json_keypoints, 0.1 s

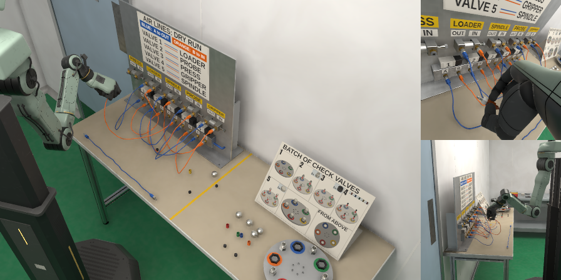R 566 -43 214, 21 7 -97, 11 -99 -5, 0, tips 23 42 129, 24 67 131, 8 54 76, -13 52 68. Base. Camera -844 -903 1464, 69 18 -70, 25 -97 0
{"arm": {"points": [540.6, -52.3, 330.6, 564.7, -33.5, 214.1, 567.0, -53.3, 213.1], "thumb": [22.8, 42.2, 128.8], "index": [24.5, 67.1, 131.3], "middle": [8.3, 54.0, 76.2], "ring": [-13.3, 51.8, 67.8]}, "base": [0.0, 0.0, 0.000]}

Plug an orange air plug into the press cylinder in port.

{"arm": {"points": [589.1, -47.8, 337.7, 616.2, -30.7, 221.6, 616.9, -50.6, 220.5], "thumb": [26.1, 61.1, 118.5], "index": [28.4, 49.4, 119.7], "middle": [8.3, 53.4, 76.5], "ring": [-13.3, 51.1, 67.8]}}
